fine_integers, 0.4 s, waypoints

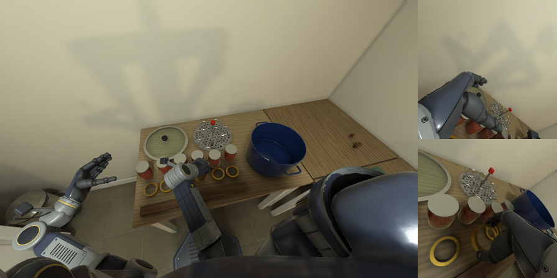R 393 -32 109, 0 0 -100, 71 -71 0, 63, tips 15 9 125, 24 87 125, 6 87 125, -10 42 57, -22 41 52. L 420 291 270, 37 -93 -7, -93 -37 0, 96, tips 15 12 123, 21 -104 125, 4 -106 126, -12 -107 122, -28 -104 102. Base. Camera 104 -16 743, 60 -14 -79, -23 -97 0
39321,-3228,10912,-29004,-12026,48,6316,1539,895,12466,2357,8681,12535,582,8741,12529,-967,4162,5673,-2176,4107,5169,42032,29084,27033,15441,-10408,14443,9600,1475,1219,12295,2065,-10397,12480,425,-10631,12554,-1238,-10673,12175,-2850,-10435,10226,0,0,0

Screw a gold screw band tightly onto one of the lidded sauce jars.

47303,-3887,13461,-25157,-18788,-26,4946,1713,4371,11828,2190,6935,12375,593,6794,12146,-1070,4252,5582,-2174,4196,5080,42172,29089,26937,15458,-10407,14432,9600,1473,1149,12366,2062,-10540,12463,414,-10622,12547,-1232,-10686,12172,-2840,-10450,10226,56,-25,0
